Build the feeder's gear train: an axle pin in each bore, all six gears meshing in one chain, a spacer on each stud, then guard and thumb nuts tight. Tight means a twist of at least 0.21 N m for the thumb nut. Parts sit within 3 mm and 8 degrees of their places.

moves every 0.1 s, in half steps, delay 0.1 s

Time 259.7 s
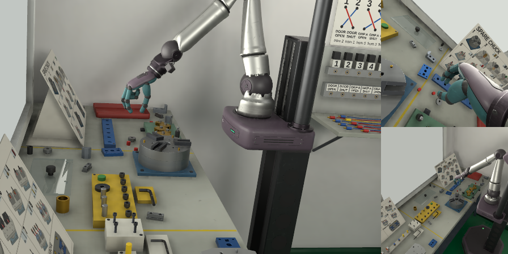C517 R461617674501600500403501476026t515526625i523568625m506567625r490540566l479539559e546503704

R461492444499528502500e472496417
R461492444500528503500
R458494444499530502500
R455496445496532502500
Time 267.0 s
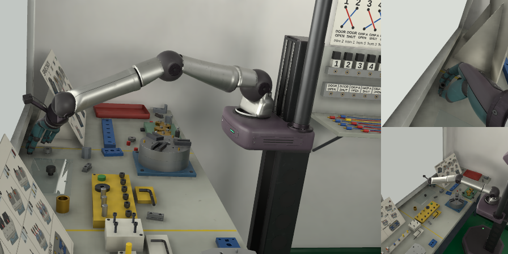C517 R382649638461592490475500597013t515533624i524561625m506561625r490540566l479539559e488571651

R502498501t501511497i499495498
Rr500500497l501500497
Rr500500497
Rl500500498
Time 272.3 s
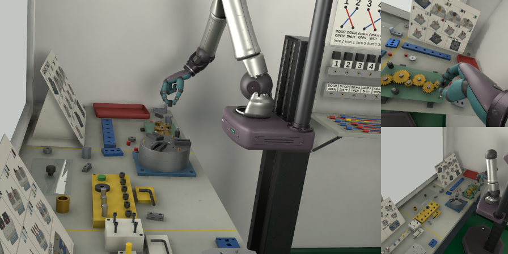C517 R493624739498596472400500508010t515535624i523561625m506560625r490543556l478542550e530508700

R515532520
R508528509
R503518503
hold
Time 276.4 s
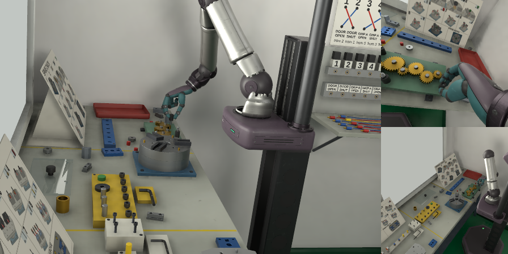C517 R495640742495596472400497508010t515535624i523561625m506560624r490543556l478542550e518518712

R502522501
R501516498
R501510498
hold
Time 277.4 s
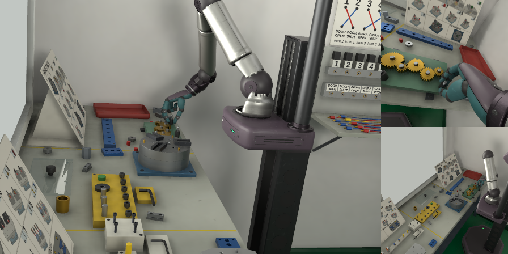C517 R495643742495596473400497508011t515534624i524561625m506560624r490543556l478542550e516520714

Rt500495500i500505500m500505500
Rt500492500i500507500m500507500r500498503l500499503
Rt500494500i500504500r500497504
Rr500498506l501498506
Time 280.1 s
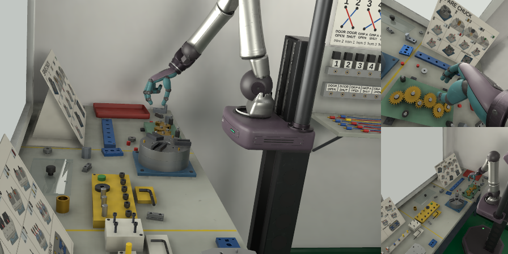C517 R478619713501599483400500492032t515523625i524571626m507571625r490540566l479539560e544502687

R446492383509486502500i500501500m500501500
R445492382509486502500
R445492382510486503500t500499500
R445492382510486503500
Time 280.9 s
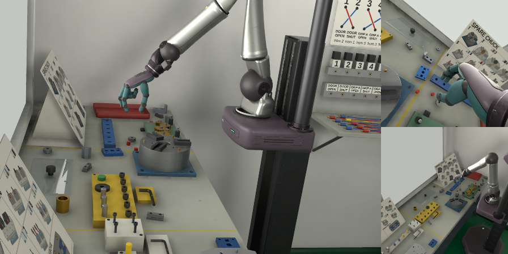C517 R459617676501600495403500477035t515522625i524572626m507572626r490540566l479539560e545502678

R445494382509486502500m500501500
R443498383506486502500
R441502386504488501500
R437506388502488501500
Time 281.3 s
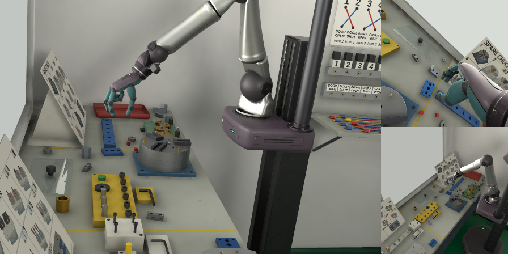C517 R449616654501600500405500468037t515521625i524573626m507573626r490540566l479539560e538507665

R436510390502490501500t500499500i500501500
R436512390499490502500
R436514390499490502500
R434512391499490502500
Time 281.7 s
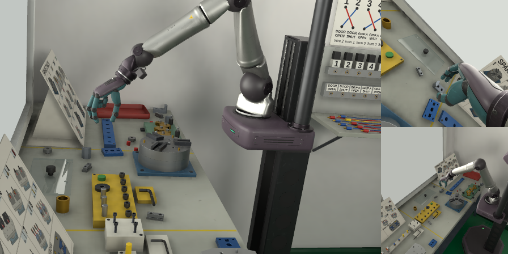C517 R439618638501600501407501463038t515521625i524573626m507573626r490540566l479539560e533512655

R434512391499490502500e457562436
R434512391499490502500e456566440
R433514393499490502500e455572442
R432524397499492502500e451580444
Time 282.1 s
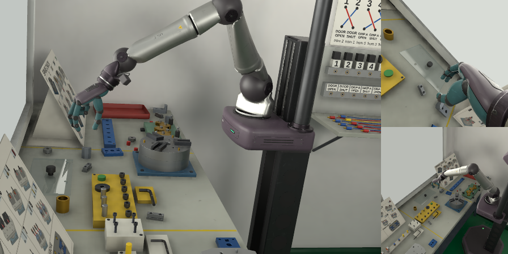C517 R428620620500600500409501458038t515520625i524574626m507573626r490540566l479539560e526522644

R433536406499494502500
R436548421
R439558436
R452562455
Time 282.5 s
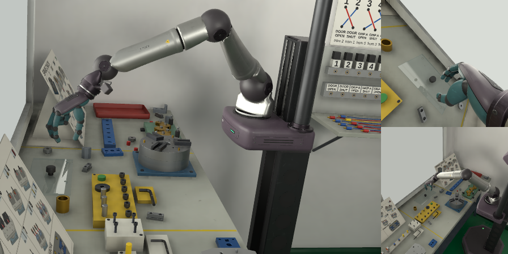C517 R417625604500600501411500454038t515520625i524574626m507573626r490540566l479539560e518535635

R466562469
R482554485
R492542494
R497526500
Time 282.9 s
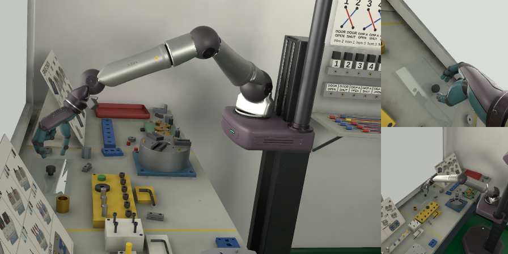C517 R410636598500600500411500454038t515520625i524574626m507573626r490540566l479539560e511548631

hold
hold
hold
hold
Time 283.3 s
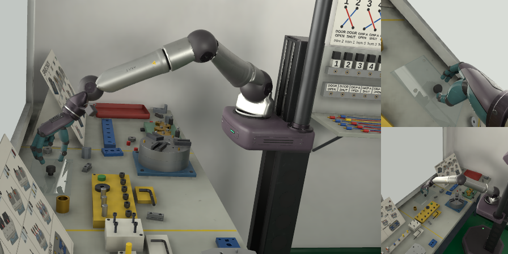C517 R409639597500600500411500454038t515520625i524574626m507573626r490540566l479539560e511549631

hold
hold
R502498504
R502496504
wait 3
R502502504t500499500m500501500
R502508504i500501500
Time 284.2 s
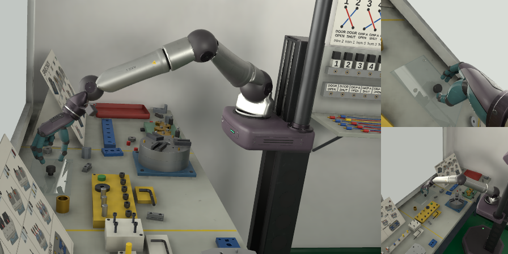C517 R409639598500600500411500454038t515520625i524574626m507573626r490540566l479539560e511549631

R502516504
R499520504
R499522504e486512504
R499524504
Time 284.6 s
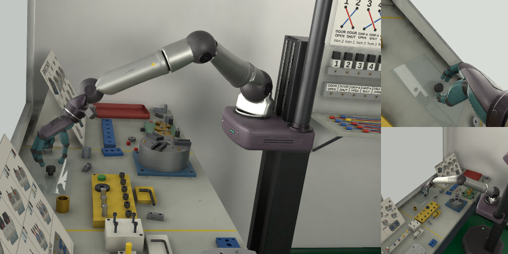C517 R409642598500600500411500454040t515520625i524575626m507574626r490540566l479539560e510550631

R502524504
R503524503
R503520503
R500516503
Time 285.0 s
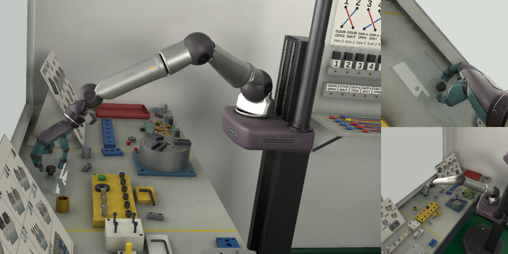C517 R409646598500600500411500454040t515520625i524575626m507574626r490540566l479539560e509552631

hold
hold
hold
Rt500501500i500498500m499499500
Rt501507499i499495499m499496499l500500499
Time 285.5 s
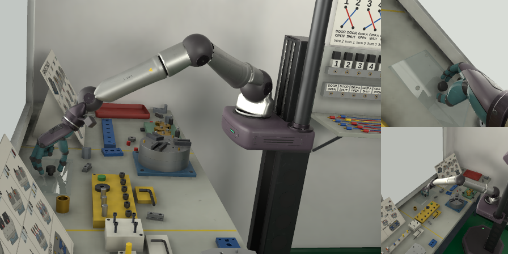C517 R409647598500600500411500454040t515520625i524575626m507574626r490540566l479539560e508553631

Rt500504500i500496500m500496500l500501500
Rt501508499i500495499m500496499l500500499
Rt500503500i500496500m500496500l500500501
Rt500503500i500495500m500495500
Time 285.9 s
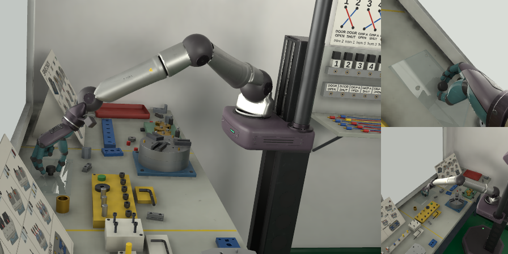C517 R409647598500600500411500454029t515526624i524569625m506570625r490540566l479539559e508553631

Rt500498500i500496500
Ri500495500m500495500
Ri500495500m500495500
Ri500499500m500495500
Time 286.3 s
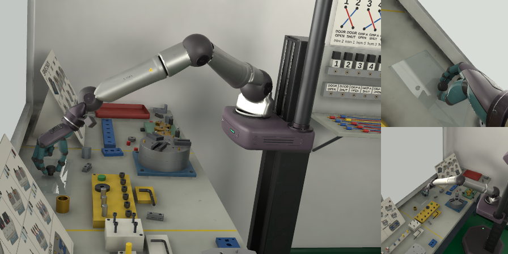C517 R409647598500600500411500454025t515525624i524564626m506565625r490540566l479539560e508553631

Ri500501500m500495500
Rt500505499i500497499m500498499l500500499
Rt501514497i499492498m500495497r500500498l500500497
Rr500500497l501500497
Rt501511498i499495499m500496498
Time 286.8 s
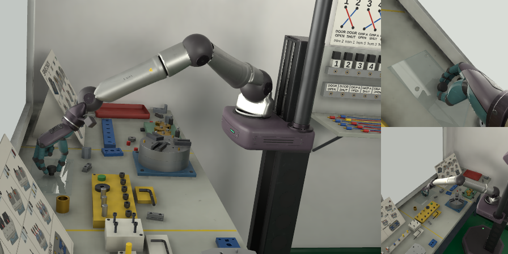C517 R409647598500600500411500454021t515525624i524562625m506562625r490540565l478539558e508553631

Rt501513497i499494498m499495498r500500497l501501497
Rt501515496i499493497m499494497r500500497
hold
Rt501516496i499492498m500493497r500500497l500500498
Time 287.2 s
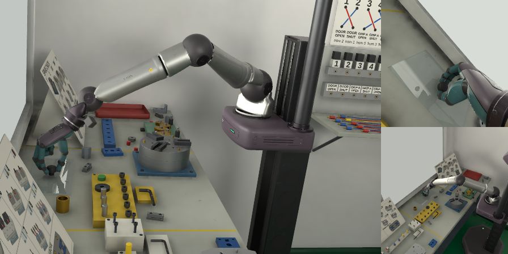C517 R409647598500600500411500454020t515526624i524562625m506561625r490540561l479540555e508553631

Rl500500498
hold
Rr500501498l500501498
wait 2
R503496503r499501499l500501499
R503494503
R503490503
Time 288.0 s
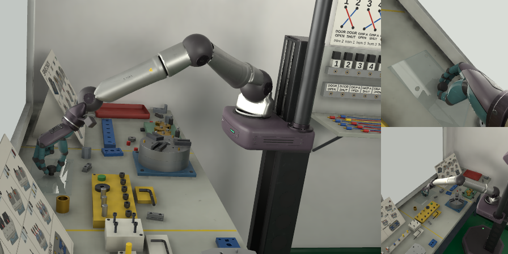C517 R409647598500600500411500454020t515526624i524562625m506562625r490542557l479541551e508553631

R503484503i498491497r500501499
R503480503t501517496m500492497
R503478503t501519495i498490497m500491497r500501499
R502478501t502521494i498489496m500490496
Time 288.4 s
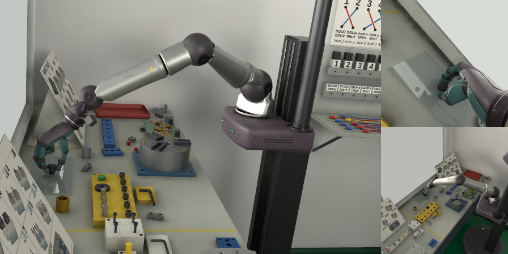C517 R410646598500600500411500454020t515526624i524562625m506562625r490542556l478542551e509551631

R500476503t502522493i498488496
R502478504
R503480503
R504484501
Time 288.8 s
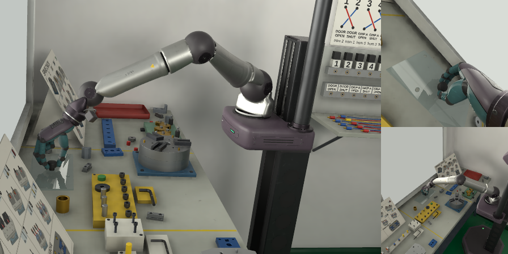C517 R409643598500600500411500454020t515527624i524561625m507562625r490543556l478542551e510550631

R504486501
hold
hold
hold
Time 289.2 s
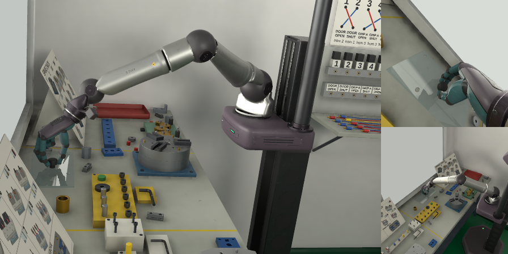C517 R410641598500600500411500454020t515527624i524561625m507562625r490543556l478542551e510549631

hold
R503490503
R505484504
R507474504
R509468505
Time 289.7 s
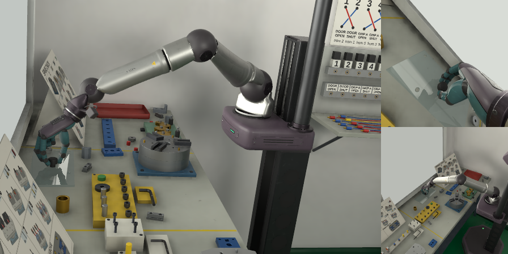C517 R410640598500600500411500454020t515527624i524561625m507562625r490543556l478542551e511548631

R512458505
R515450507t503522493m499489495
R522442508e524462509
R531438513e529454511
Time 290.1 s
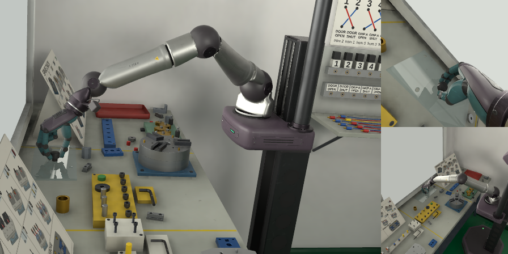C517 R412634599499600500411500454020t515527624i524561625m507562625r490543556l478542551e514543631

R544434516e538444513
R553432521
R564436529
R572442541
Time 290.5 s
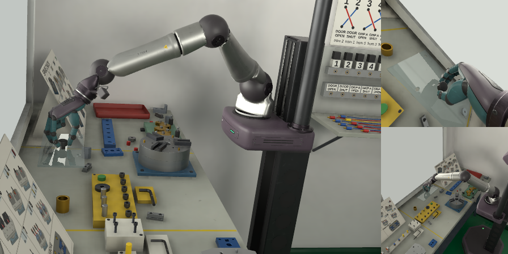C517 R417625600499600500411499454020t516527624i524561625m507562625r490543556l478542551e519536633

R578456554
R580470561
R579482565
R579486568501498498500e543438554
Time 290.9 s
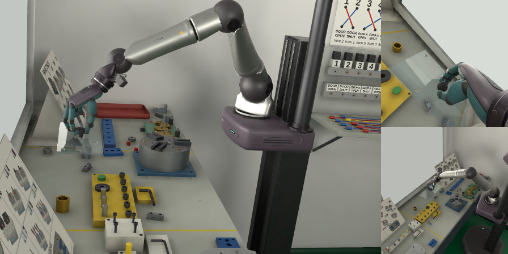C517 R431617609499600500411499455019t516527624i524561625m507562625r490543556l478542551e531522640

R579488571e541442560
R578490572e541444563
R579490573e543450564
R579490573e545454565
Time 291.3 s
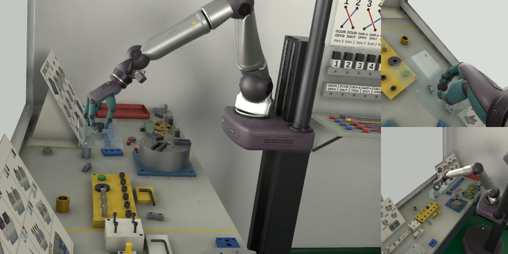C517 R442616618499600500411500454019t516527624i524561625m507562625r490543556l478542551e537514648

R573490578
R565494585
R553498593500502500500
R542500600
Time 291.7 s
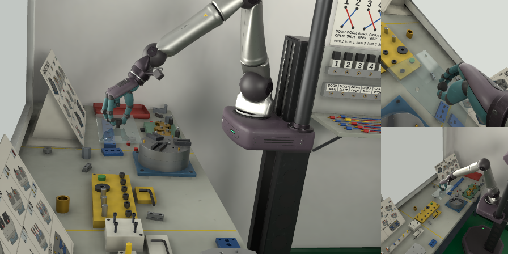C517 R454614632499600500411500454019t516527624i524561625m507562625r490543556l478542551e545506662

R538502602
R535502602
R535502602
R535500602498502499500
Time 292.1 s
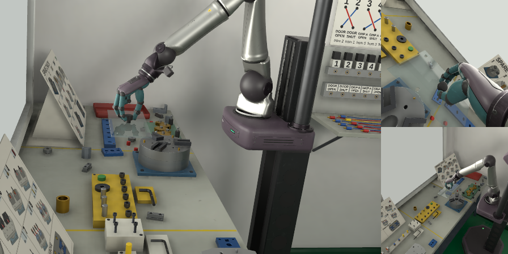C517 R460615648499600500411499455019t516527624i524561625m507562625r490543556l478542551e548502672

R535500602
R535500602
R535502602500502500500
R534502601
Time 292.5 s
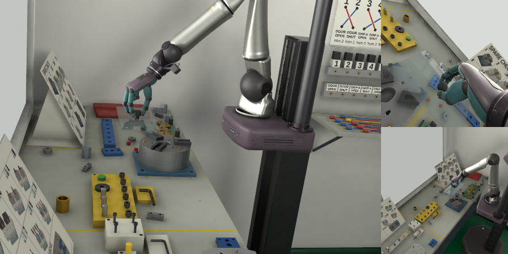C517 R465615662500600499410499455019t516527624i524561625m507562625r490543556l478542551e550501677

R534502601
R534502601500502500500
R539504600
R542506600
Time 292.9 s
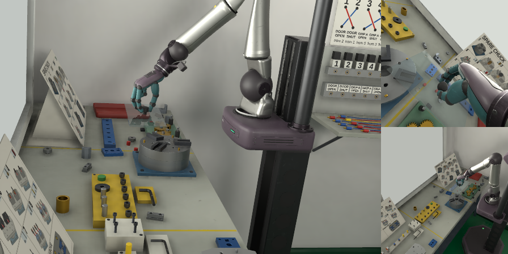C517 R471616678500600499410499456019t516527624i524561625m507562625r490543556l478542551e553500681

R545508597
R547512594
R548514589
R548514584
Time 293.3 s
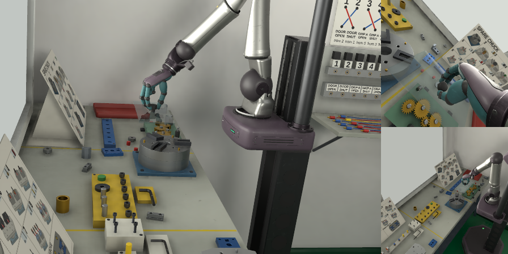C517 R477617694499600499410499457019t516527624i524561625m507562625r490543556l478542551e553500684

R544514575t503522493i497487495m499490496
R539516569
R532524555
R525530542
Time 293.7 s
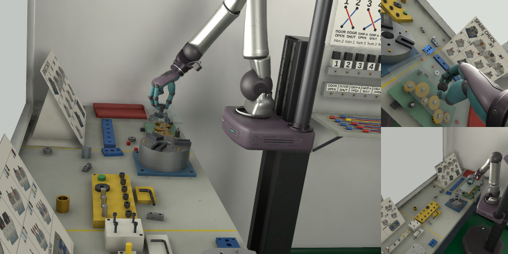C517 R485620707499600499410499457019t516527624i524561625m506561625r490543556l478542551e549501685

R517536527
R510536516
R505530507
R502522504
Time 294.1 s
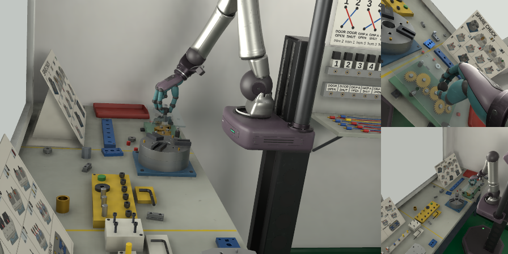C517 R488626712500600499410499457019t516527624i524561625m506561625r490543556l478542551e539503687

R502514501
hold
hold
hold
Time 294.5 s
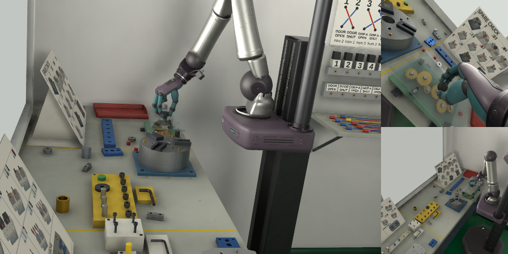C517 R488629713500600499410500457019t516527624i524561625m506561625r490543556l478542551e537504687

hold
hold
hold
R501498498
Rt501522493
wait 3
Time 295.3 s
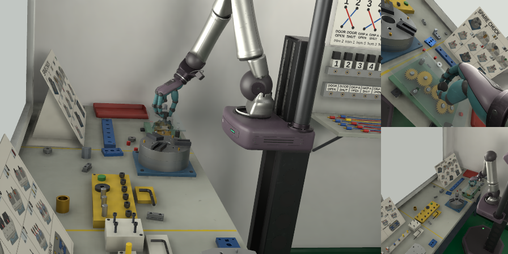C517 R488629712500600499410499457019t516527624i524561625m506561625r490543556l478542551e537504687

hold
R503500500499498502500
hold
R503502500
R502502501502498501500
